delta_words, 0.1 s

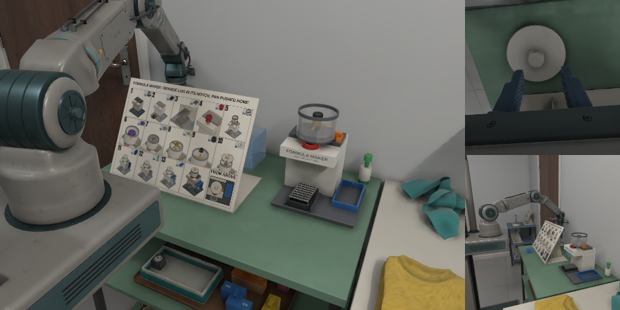R -183 487 1172, 0 100 -1, 89 -1 -46, 44. Base. Camera 582, 0 47 88, 100 0 0

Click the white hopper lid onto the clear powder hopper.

R left 8 down 29 away 4 tipaway 0 B500500500
